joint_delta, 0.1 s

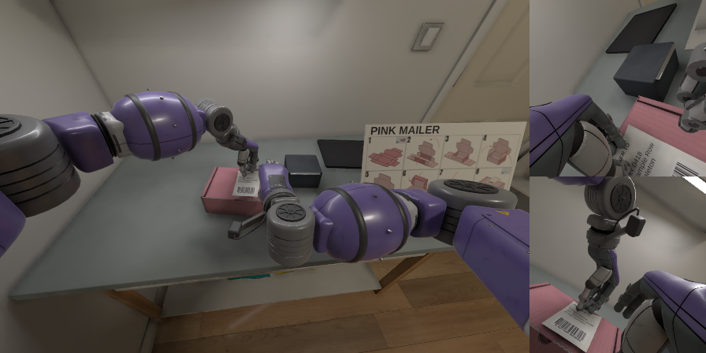R joints 97 37 -89 133 -6 -98 94, 521 -62 909, 58 2 -82, 81 -11 57, 62, tips 15 8 124, 21 85 126, 4 85 126, -12 85 122. L joints 123 15 -100 66 91 -51 9, 640 -25 872, -8 7 -99, -72 68 10, 16, tips 15 -32 125, 21 -63 126, 4 -63 126, -13 -62 121. Torso joints 350. Base. Head -9 41. Camera 190 -13 1238, 74 -11 -66, -15 -99 0

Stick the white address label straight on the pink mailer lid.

R512536551479625562520501t500500500i500500500m500500500r500500500 L493494495489500498495506t500500500i500491502m500497502r500500500 T499 B500500500
